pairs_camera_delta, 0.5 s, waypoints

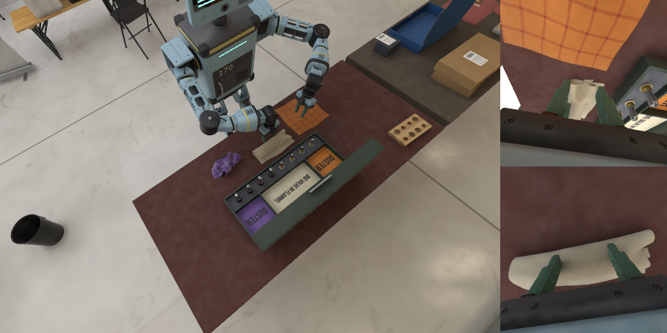R 116 -177 1405, 8 44 89, 79 -58 21, 72. L 287 -312 1380, -19 61 77, 60 69 -40, 40. Base. Camera 2036, -9 -45 -89

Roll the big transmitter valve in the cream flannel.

R: position x=+8 y=+8 z=-10 rotation rx=+0.1 ry=+0.0 rz=+0.0 | L: position x=+0 y=+0 z=+0 | base forward=+0 left=+0 turn_left=+0.0
